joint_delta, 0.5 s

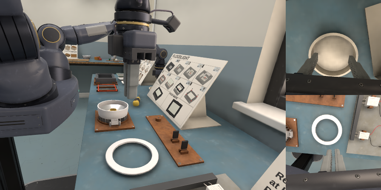R joints 63 5 49 121 -29 54 -9, 329 -332 196, 0 0 -100, 19 -98 0, 7. L joints 12 72 -3 38 -18 67 -27, 662 325 27, 0 0 -100, -37 -93 0, 72. Torso joints 530. Base. Camera 263 -646 293, 27 91 -31, 96 -27 6

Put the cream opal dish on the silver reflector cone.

R500500500500500500500502 L504517499496500488500522 B500500500
